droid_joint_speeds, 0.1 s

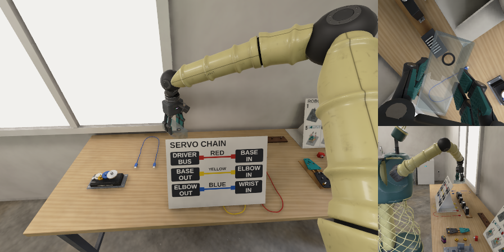R joints 125 21 54 99 121 66 27, 733 0 1043, 1 1 -100, -57 82 0, 57. Torso joints 630. Base. Head -6 37. Camera 137 -10 1493, 80 -8 -60, -10 -99 0

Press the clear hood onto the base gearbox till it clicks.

[-0.14, -0.24, 0.19, -0.01, -0.07, -0.04, -0.35, 0.57, 0.000, 0.000, 0.000, 0.00, 0.00, 0.00]
